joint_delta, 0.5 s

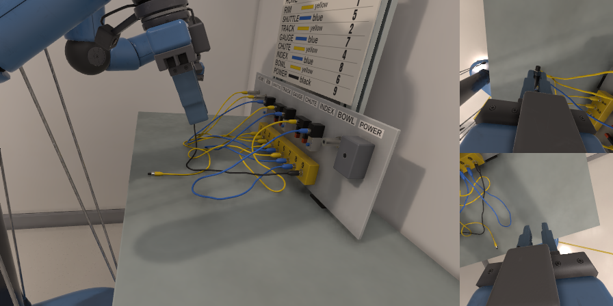R joints -32 -10 139 -10 -109 22, 372 -77 255, 38 4 -93, 9 -100 0, 23. L joints 46 -5 117 -9 -106 54, 289 477 153, -4 17 -98, 98 22 0, 13. Torso joints 789. Base. Camera 405 -489 362, 5 92 -38, 99 -1 12

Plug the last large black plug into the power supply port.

L317452571508481463487 B500500500
